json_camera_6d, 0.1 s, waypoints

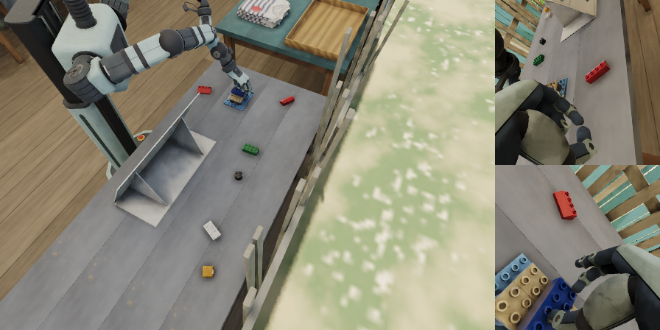R -25 -343 1236, 0 52 86, 89 39 -24, 45, tips 13 14 104, 20 87 105, 6 56 105, -8 34 55. L -199 -582 1302, -1 52 85, -18 -84 51, 0, tips 15 -31 90, 15 -48 92, 6 -36 62, -8 -34 55. Base. Camera 945, 1 -52 -86
{"right": {"position": [-0.025, -0.343, 1.236], "rotation": [0.457, -0.761, 0.460, 0.889, 0.392, -0.235], "gripper": 0.045, "thumb": [0.013, 0.014, 0.104], "index": [0.020, 0.087, 0.105], "middle": [0.006, 0.056, 0.105], "ring": [-0.008, 0.034, 0.055]}, "left": {"position": [-0.199, -0.582, 1.302], "rotation": [-0.984, 0.144, -0.101, -0.175, -0.842, 0.511], "gripper": 0.000, "thumb": [0.015, -0.031, 0.090], "index": [0.015, -0.048, 0.092], "middle": [0.006, -0.036, 0.062], "ring": [-0.008, -0.034, 0.055]}, "base": [0.000, 0.000, 0.000]}

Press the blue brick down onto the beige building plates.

{"right": {"position": [-0.025, -0.337, 1.246], "rotation": [0.447, -0.762, 0.469, 0.895, 0.385, -0.227], "gripper": 0.029, "thumb": [0.013, 0.020, 0.103], "index": [0.020, 0.084, 0.106], "middle": [0.006, 0.054, 0.105], "ring": [-0.008, 0.033, 0.054]}, "left": {"position": [-0.198, -0.582, 1.302], "rotation": [-0.984, 0.143, -0.102, -0.175, -0.842, 0.510], "gripper": 0.000, "thumb": [0.015, -0.031, 0.090], "index": [0.015, -0.048, 0.092], "middle": [0.006, -0.035, 0.061], "ring": [-0.008, -0.034, 0.055]}, "base": [0.000, 0.000, 0.000]}
